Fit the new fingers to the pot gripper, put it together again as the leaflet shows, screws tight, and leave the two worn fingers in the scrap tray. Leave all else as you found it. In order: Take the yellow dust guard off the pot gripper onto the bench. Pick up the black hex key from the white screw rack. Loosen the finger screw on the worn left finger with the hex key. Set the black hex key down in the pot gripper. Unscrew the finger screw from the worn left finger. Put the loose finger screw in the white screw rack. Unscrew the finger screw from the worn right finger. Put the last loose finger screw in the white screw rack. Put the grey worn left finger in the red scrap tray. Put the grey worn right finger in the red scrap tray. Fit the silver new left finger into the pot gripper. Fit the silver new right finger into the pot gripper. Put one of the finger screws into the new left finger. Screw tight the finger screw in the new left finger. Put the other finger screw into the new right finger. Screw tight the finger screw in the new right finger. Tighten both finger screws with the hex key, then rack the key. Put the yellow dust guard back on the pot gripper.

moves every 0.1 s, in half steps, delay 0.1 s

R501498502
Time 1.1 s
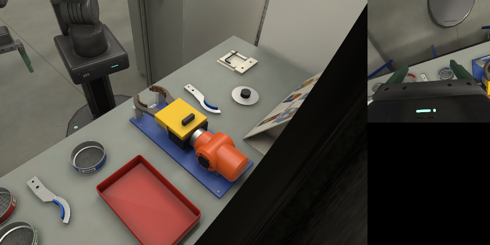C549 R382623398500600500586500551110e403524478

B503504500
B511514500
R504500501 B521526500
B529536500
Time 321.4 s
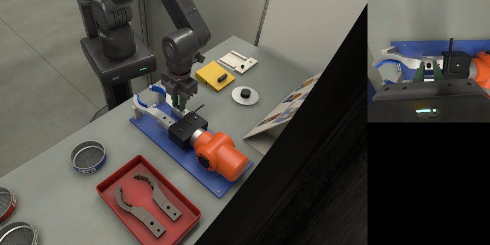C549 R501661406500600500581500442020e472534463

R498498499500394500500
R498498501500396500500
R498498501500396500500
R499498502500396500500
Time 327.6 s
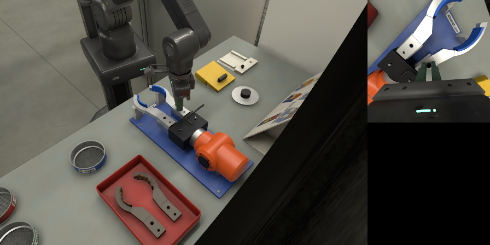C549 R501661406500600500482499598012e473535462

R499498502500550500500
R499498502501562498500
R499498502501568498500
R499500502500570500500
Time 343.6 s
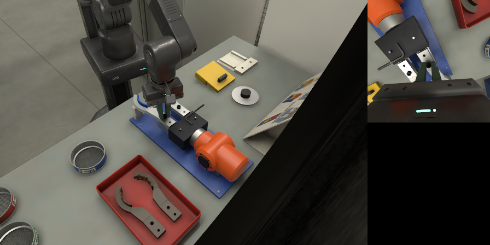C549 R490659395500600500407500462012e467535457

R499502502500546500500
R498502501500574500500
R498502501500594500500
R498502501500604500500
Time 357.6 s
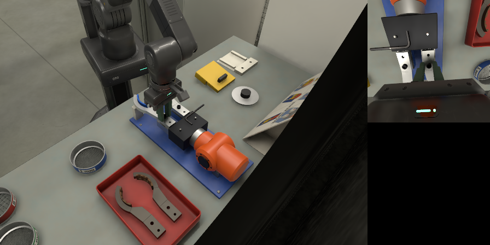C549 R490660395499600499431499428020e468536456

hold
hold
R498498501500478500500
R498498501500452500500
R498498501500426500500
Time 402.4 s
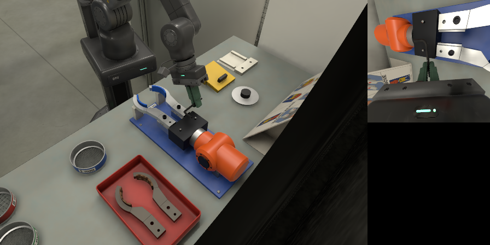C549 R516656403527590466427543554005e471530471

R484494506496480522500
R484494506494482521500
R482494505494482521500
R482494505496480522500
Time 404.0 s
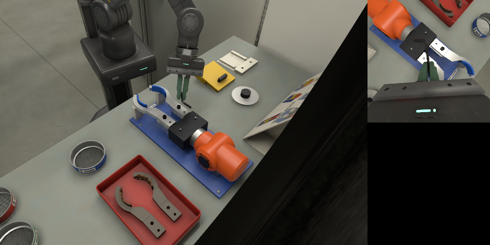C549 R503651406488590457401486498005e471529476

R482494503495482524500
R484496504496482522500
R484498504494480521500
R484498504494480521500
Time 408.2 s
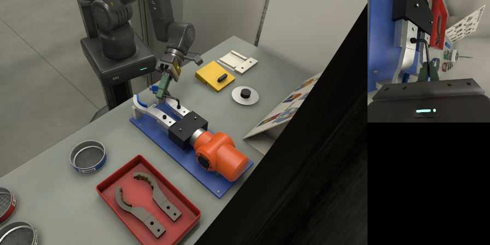C549 R485653409468550420481414453005e483536469

R498502499
hold
R500500500
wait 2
R499500504500504500490
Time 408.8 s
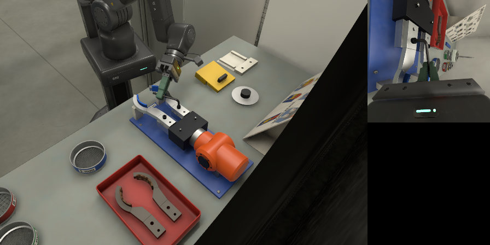C549 R485654409468550420481414453005e483537469

R500500506500508500500
R500500506500512500500
R500500508500512500500
R500500508500512500500
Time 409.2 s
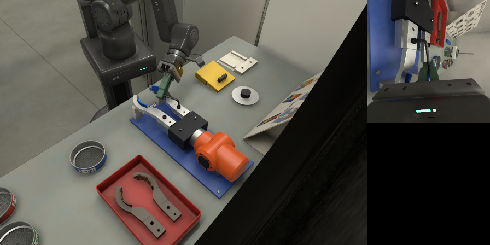C549 R486654410463550422478414455005e485537470

R500500506500510500500
R500500506500510500500
R500500508500512500500
R502500509500512500500
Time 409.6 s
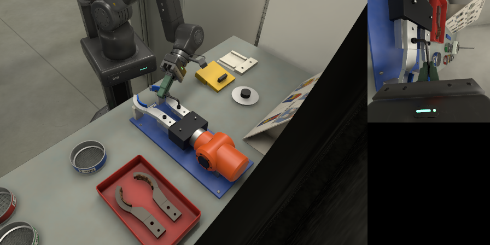C549 R486654411456550425475413457005e488538471

R502500509501512498500
R502500507501512498500
R500500506500510500500
R501500504500508500500
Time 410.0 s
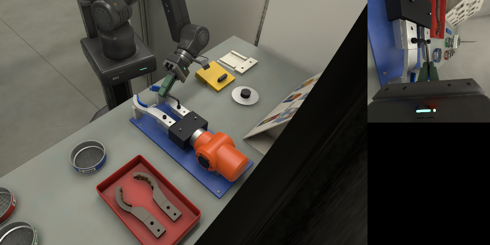C549 R487654412450550429471413459005e490539473

hold
hold
hold
R499502504501504498500
R500502506501508498500
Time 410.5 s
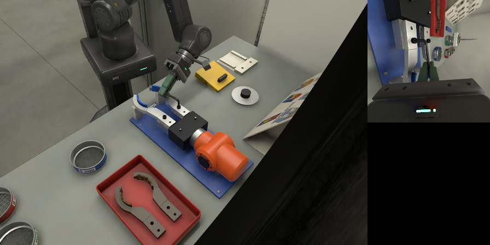C549 R487654413448550430470413460005e491540473

R502502507501512498500
R502502507500512500500
R502500507500512500500
R502500507502510499500
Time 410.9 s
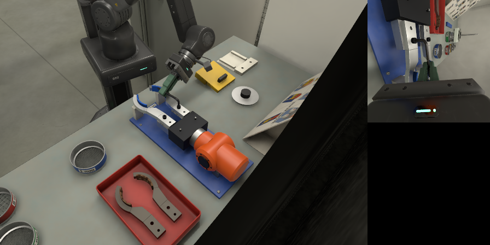C549 R487654414443550434467413462005e493541474

R501502504501506498500
hold
hold
R501500504501506498500
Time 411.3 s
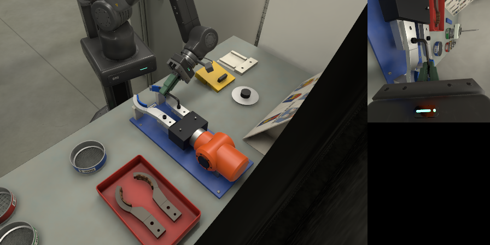C549 R488654414441550437466413464005e494541474

R502500507500510500500
R502500507500512500500
R502502507501512498500
R504502507501512498500
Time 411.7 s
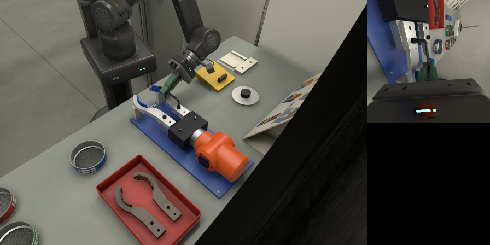C549 R488654415437550441463413466005e495542474

R504502507501510498500
R503502505501506498500
hold
hold
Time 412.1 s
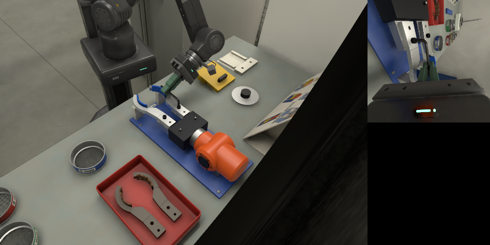C549 R489654416434550445462413468005e496543474

R501500504501506498500
R503500505501510498500
R504500507500510500500
R504502507498510499500
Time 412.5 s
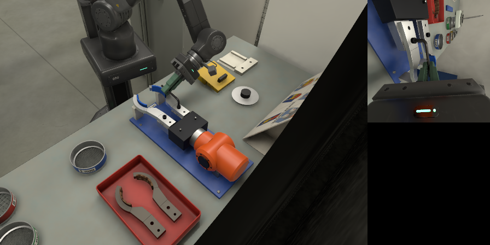C549 R489654416431550448460414469005e496543474

R504502507499510498500
R504502507501510498500
hold
hold
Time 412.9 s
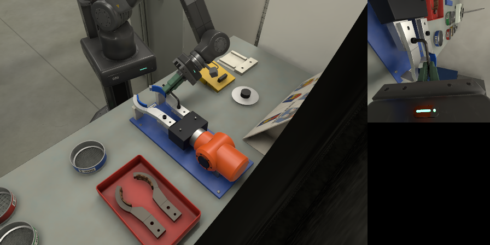C549 R490654417428550452459413472005e498544473

R501502502499502498500
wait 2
R503502505501506498500
R505502506501510498500
R505502506501510498500
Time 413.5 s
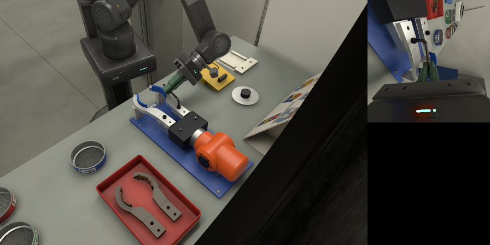C549 R490654417427550454458413473005e498545473

R505502506499510498500
R505502506499510498500
R505500506499510498500
hold
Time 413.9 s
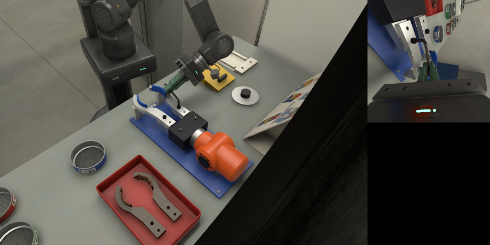C549 R491654418424550458456413476005e499546473

R503502505499504498500
hold
hold
R503502505499506498500
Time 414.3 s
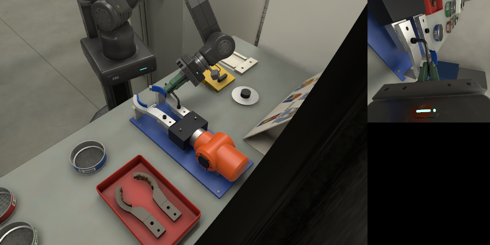C549 R491654418423550460456413476005e500546472

R505502506499510498500
R507502506499510498500
R507502506499510498500
R507502506499512498500
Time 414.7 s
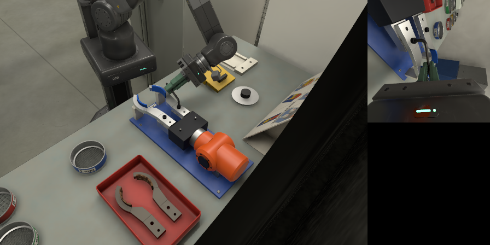C549 R491654419421550464455413479005e500547472

R507500506499512498500
hold
hold
hold
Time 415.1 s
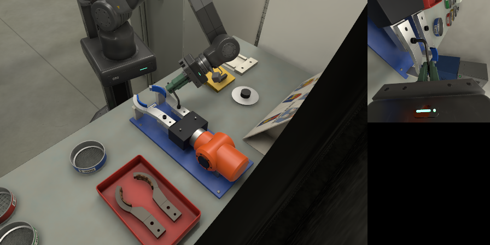C549 R492654419420550468454413481005e501548471

R503502503499506498500
R505502506499508498500
R505502506499510498500
R507502506499510498500
R507502506499510498500
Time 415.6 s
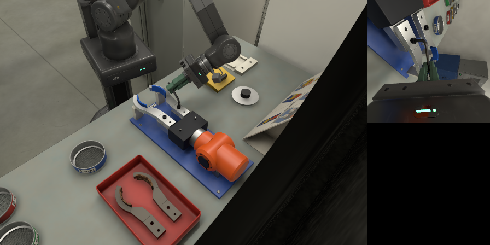C549 R492654419419550471453414482005e502549470

R507502504499510498500
R505502504
hold
hold
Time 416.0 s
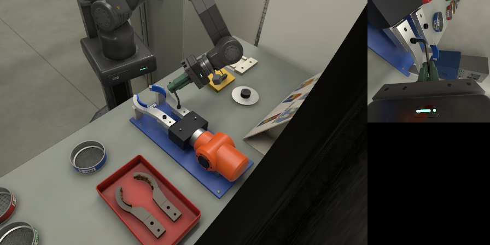C549 R493654420417550475452414484005e502549469

R505502504499506498500
R507502504498510499500
R507502504496510499500
R507502504497510497500
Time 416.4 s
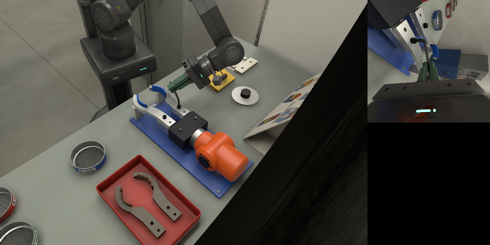C549 R494654420416549478452413486005e503550469

R507502504497510497500
R507502504497510497500
R507502504
hold
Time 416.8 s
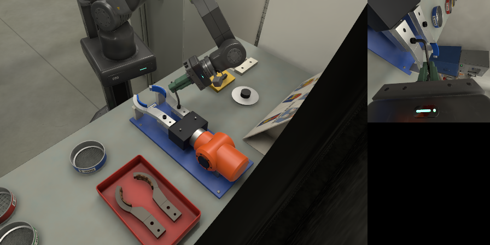C549 R494654420415550482452413489005e503551468

hold
R504502501499498498500
R500502500499494498500
R498502499497492497500
R498500499497490497500
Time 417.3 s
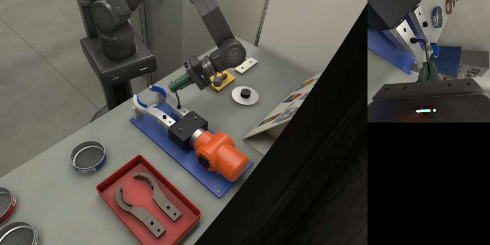C549 R494654420416550480452413487005e503550469

R497500497499488498500
R495500496499488498500
R495498496498488499500
R495498496500490500500
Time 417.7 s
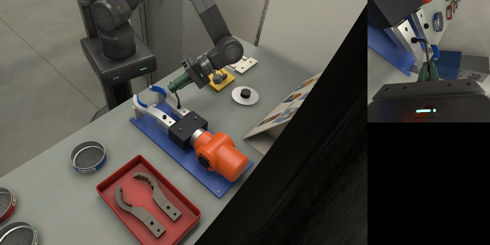C549 R493654420418551474452414485005e502549470

R496498499500494500500
hold
hold
R501498502501504498500
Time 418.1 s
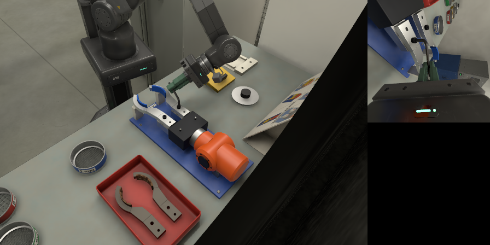C549 R493654420419550470453414483005e502549471

R503498503501508498500
R503500503498510499500
R505500504498510499500
R505498504500510500500
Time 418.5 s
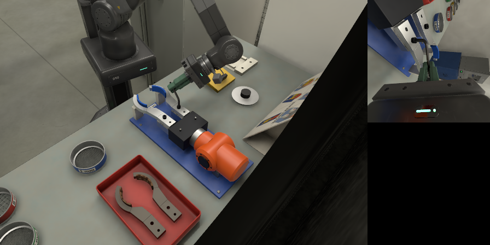C549 R494654420417550475452414486005e503550469

R506498502500510500500
R507500504498510499500
R510500503499510498500
R511500503499512498500
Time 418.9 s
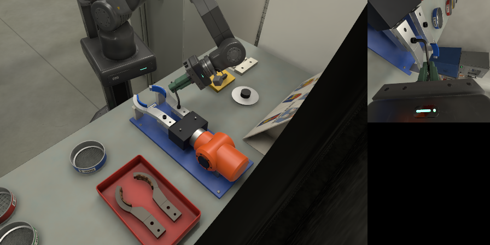C549 R494654420416550480452413488005e503551468

R513500504499514498500
R513500504499512498500
R513500504497512497500
R513500504497512497500
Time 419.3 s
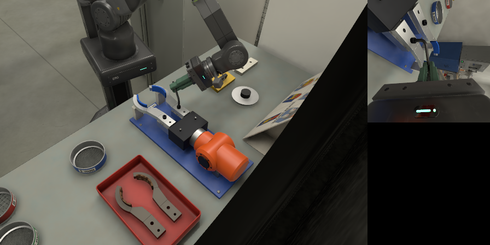C549 R495654421414550488451413491005e504552467

R515500505497512497500
hold
hold
hold
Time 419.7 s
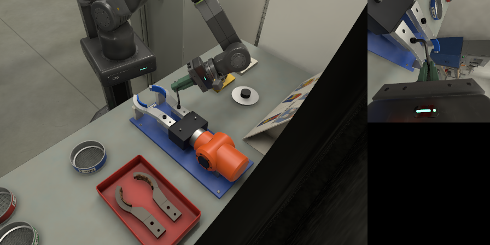C549 R496654421414550493450413495005e505553465

R506500500498498499500
R502500499498492499500
R500500500497490497500
R496500499497488497500
